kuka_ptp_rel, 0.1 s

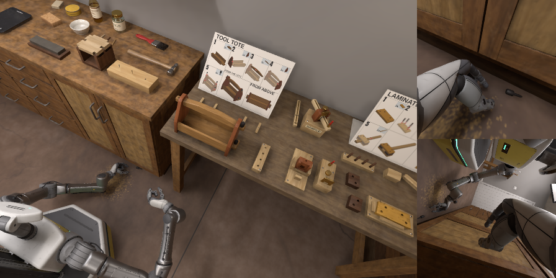R joints 5 71 17 113 143 -65 -130, 534 -342 430, 76 59 -27, -59 80 9, 18, tips 15 27 134, 16 74 135, 7 47 80, -11 43 71. L joints 26 22 -58 81 -23 -51 140, 688 58 28, 49 -55 -68, -75 -67 0, 20, tips 14 -25 134, 16 -76 136, 7 -47 80, -11 -43 71. Torso joints 25. Base. Camera 156 -728 1815, 52 16 -84, 43 -90 10

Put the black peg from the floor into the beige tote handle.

R: GRIP(17.8)
L: GRIP(19.4)
